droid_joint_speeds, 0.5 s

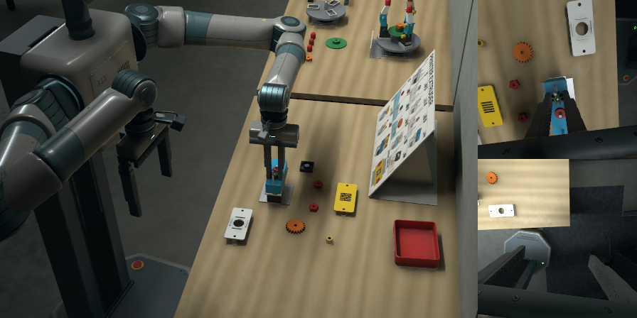R joints 114 63 -83 131 -63 103 -108, 396 -301 363, 0 0 -100, 0 -100 0, 128. L joints 77 34 -86 116 80 -92 2, 514 132 99, 0 0 -100, -98 -18 0, 22. Torso joints 764. Base. Camera 1051 -1222 1333, -34 70 -63, 92 40 -5

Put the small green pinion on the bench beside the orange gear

[0.00, 0.00, 0.00, 0.00, 0.00, 0.00, 0.00, 0.00, 0.11, 0.00, 0.07, 0.02, 0.14, -0.09, 0.02, 0.92, 0.000, 0.000, 0.000, 0.000]
